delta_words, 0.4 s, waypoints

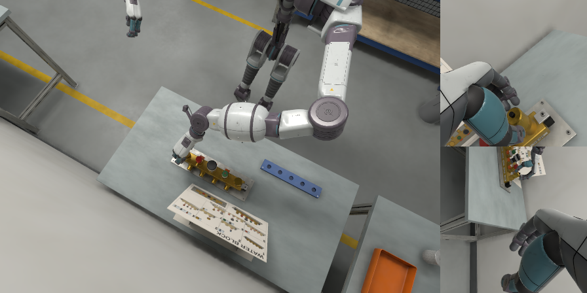R -421 952 901, -47 87 -17, 35 1 -94, 48, tips 22 24 153, 30 92 155, 6 92 154. L -142 1085 309, -1 100 1, 63 0 78, 39, tips 21 -28 153, 34 -88 154, 9 -88 155. Camera 1219, 2 95 30, 100 -2 0

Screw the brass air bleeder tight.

R left 1 tipaway 0t500500500i500500500 L left 1 down 1 ccw 48 tipright 1 close 1t501499500i500500500m500499500
